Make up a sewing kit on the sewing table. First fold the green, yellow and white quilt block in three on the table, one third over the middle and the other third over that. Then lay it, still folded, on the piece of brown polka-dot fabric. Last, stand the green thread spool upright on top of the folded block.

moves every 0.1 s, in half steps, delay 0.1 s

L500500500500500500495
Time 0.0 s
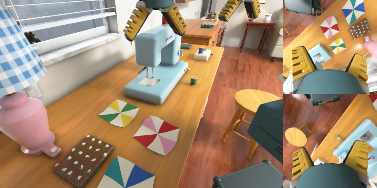C533 R583527402500600500404500472087e648439364 L506527348500600500404500472087e541432287

L493512505500504500500
L483530511500512500486
L470554518500522500500
L460574524500530500488
L453586528500534500500
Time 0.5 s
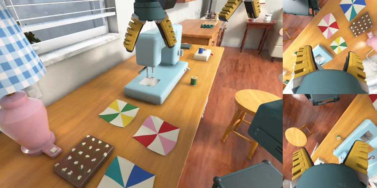C533 R583527402500600500404500472087e648439364 L502535351500600500401500483070e537433292

L449588530500534500489
L449592530501536502500
L449592530501536502489
L450594532503538501500
L448594532502538499490
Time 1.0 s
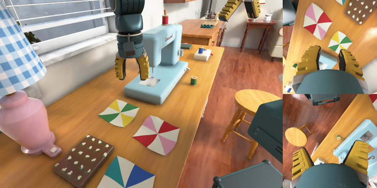C533 R583527402500600500404500472087e648439364 L489558359500600499401500515046e521444311

L451590529501536502500
L453584528501534502495
L462568525501528502500
L470552518500520500500
L482530509501512502500
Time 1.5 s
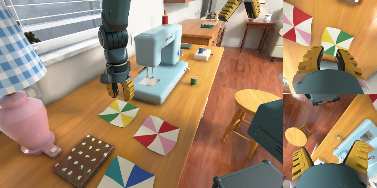C533 R583527402500600500404500472087e648439364 L477579366500600499410501543034e506462323

L493512505
hold
hold
L500502500
L502518506
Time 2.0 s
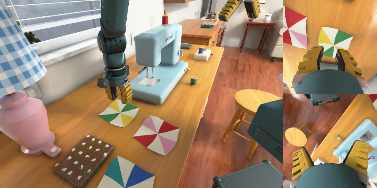C533 R583527402500600500404500472087e648439364 L476582367500600500411500546034e504465325

L506536511
L508554516502500499500
L508562516
L506558511
L503544507
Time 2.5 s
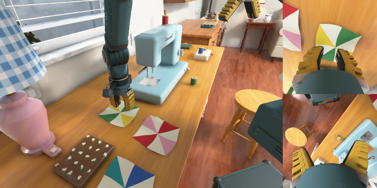C533 R583527402500600500404500472087e648439364 L478594370500600500411500546034e502473330

L501524502
hold
L500500500
hold
hold
L500506500
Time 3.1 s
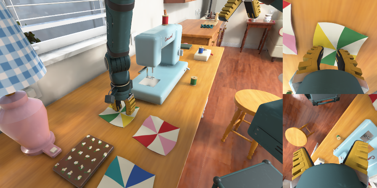C533 R583527402500600500404500472087e648439364 L478598370500600501411500546034e501477333

L500510500
L500512500
L500512500
L499512498
L499512498
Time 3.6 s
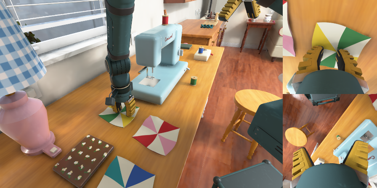C533 R583527402500600500404500472087e648439364 L478601370500600501411500546034e500479334

L500512500
L500500500500500500497
hold
hold
hold
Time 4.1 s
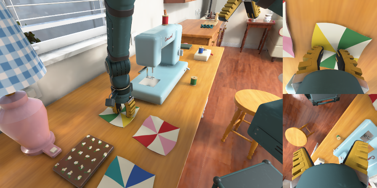C533 R583527402500600500404500472087e648439364 L478602370500600500411500546034e500480334

hold
hold
L500502500
L500504500
hold
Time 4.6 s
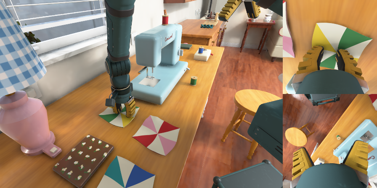C533 R583527402500600500404500472087e648439364 L478602370500600501411500546033e500480334

hold
L500506500500500500490
L500508500500500500490
L500508500500500500490
hold
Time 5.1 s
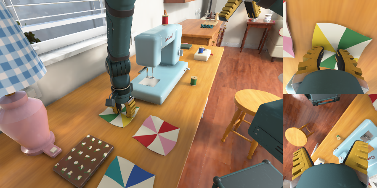C533 R584527402500600500404500472087e648439364 L478602370500600501411500546027e500480334

L500506500500500500490
L500506500500500500490
L500506500500500500490
hold
L500506500500500500490
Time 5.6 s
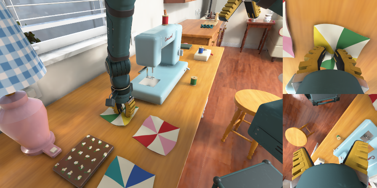C533 R583527402500600500404500472087e648439364 L478602370500600500411500546018e500480334

L500506500500500500491
L500506500500500500492
L500504500500500500495
L499504498500500500495
hold
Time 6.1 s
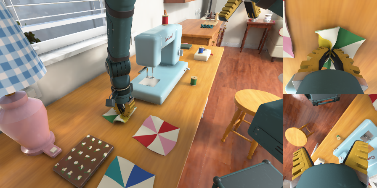C533 R583527402500600500404500472087e648439364 L478602370500600500411500546002e500480334

hold
L500490500506500511500
L500476500511500524500
L501464502516500530500
L499462503516500532500
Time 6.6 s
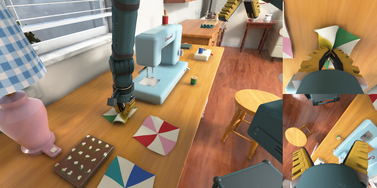C533 R583527402500600500404500472087e648439364 L478599370490599506412488546002e503476337

L493464503516498532500
L488466507516498532500
L481468512516500532500
L473474514515500533500
L466482517515500535500
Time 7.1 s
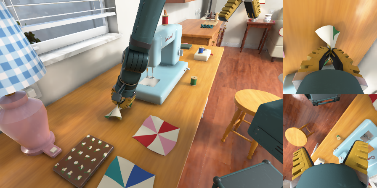C533 R583527402500600500404500472087e648439364 L475590372462590520419457541002e526469355

L466488517516500532500
L466490517516500532500
L470490516514500531500
L481494512510500520500
hold
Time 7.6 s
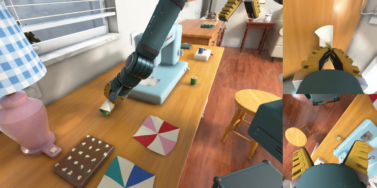C533 R583527402500600500404500472087e648439364 L466586376440573531435432534002e542480371

L497502499501498502500
hold
hold
hold
hold
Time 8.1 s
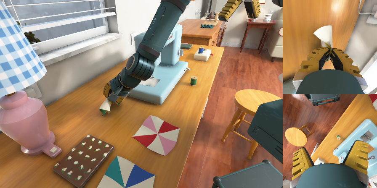C533 R583527402500600500404500472087e648439364 L466587377438572532436431533002e543482373

hold
hold
hold
hold
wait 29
L504508499504502509500
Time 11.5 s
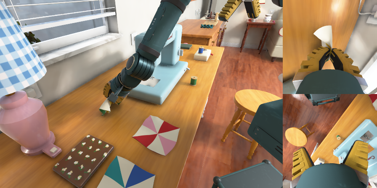C533 R583527402500600500404500472087e648439364 L466587376438572531436431533002e543482373

L507514497509502518500
L514524492510502520500
L519528488508500516500
L525532486504500511500
L527530486502500506500
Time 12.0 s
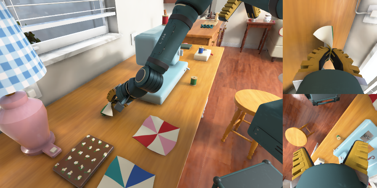C533 R583527402500600500404500472087e648439364 L469592375430562536445421529002e550494379

L529528485501500504500
L529524485
L530518484
L529512487
L530508484
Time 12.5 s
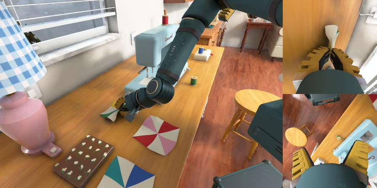C533 R583527402500600500404500472087e648439364 L477598371429560537447420528002e555502382

L527506486
L517504489
hold
hold
hold
hold
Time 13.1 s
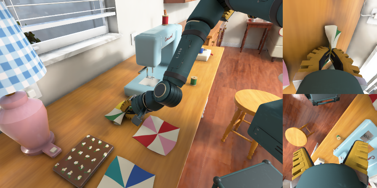C533 R583527402500600500404500472087e648439364 L481599368429560537447420528002e558504383

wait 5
L500492500499500498517
L500486500501500497521
L504484499500498496500
L509486496496500491500
L515480494491500482500
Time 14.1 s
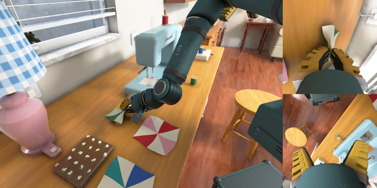C533 R583527402500600500404500472087e648439364 L482597368430561536446421528013e557500382

L518474491486500473500
L516464492484500468500
L509460495484498468500
L501470497492486473500
L498484501499474479505
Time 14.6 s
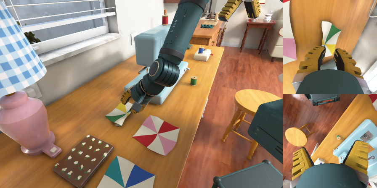C533 R583527402500600500404500472087e648439364 L485589367445579528430438535024e550478373

L500492500503466484500
L498492501505464485508
L500494500505466485500
L498492501504464483500
L500494500504466483500
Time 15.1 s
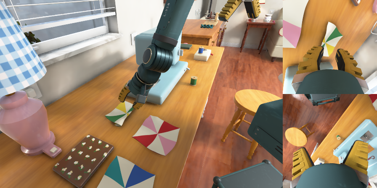C533 R583527402500600500404500472087e648439364 L485586367452586516414450512034e544468365

L498492501505466485505
L498494501505464485500
L499492503504464483500
L498494501504466483500
L498494501505466485504
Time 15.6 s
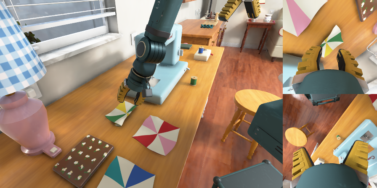C533 R583527402500600500404500472087e648439364 L485584367461592506409463481040e538462358

L496494501505466485500
L497494503505466485500
L494494502504466483500
L494496502504466483505
L494498502505466485500
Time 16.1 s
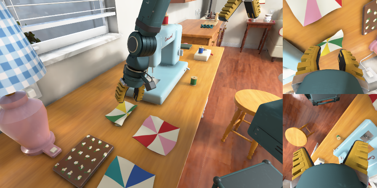C533 R583527402500600500404500472087e648439364 L484583367473596500415477452046e532460352

L495498504505464485500
L495500504505466485500
L493500503505466485505
L493500503504466483500
L494500502504466483500
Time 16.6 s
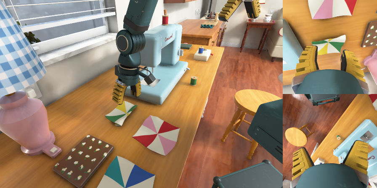C533 R583527402500600500404500472087e648439364 L482582368487599498432490427058e526461348

L495502504505466485500
L494502502506468487500
L496502501503480490500
L498500501500492496503
hold
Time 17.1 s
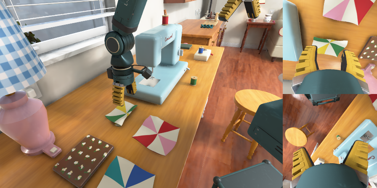C533 R583527402500600500404500472087e648439364 L481583369500600500454500411058e521463346

hold
hold
L500500500500500500503
L500500500
hold
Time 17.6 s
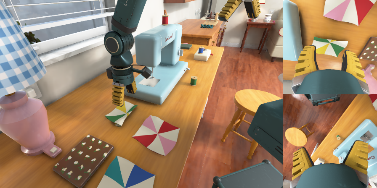C533 R583527402500600500404500472087e648439364 L481583369500600500454500411063e521463346

hold
L500520496
L503542492500498500497
L505562492500496500500
L506568493
L503558497
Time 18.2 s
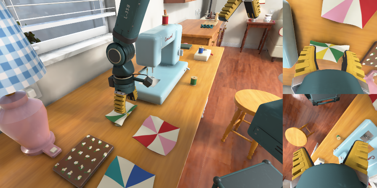C533 R583527402500600500404500472087e648439364 L482592367500600500456500410063e518468348

L501544497
L500528500
L500522500
L500512500
L500508500
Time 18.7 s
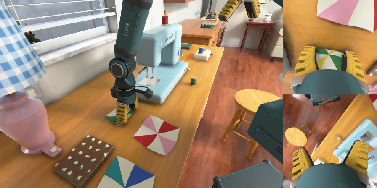C533 R583527402500600500404500472087e648439364 L482602367500600500456500410061e514476350

L500504500
L500504500
hold
hold
L500484500500498500500
L500468500500498500497
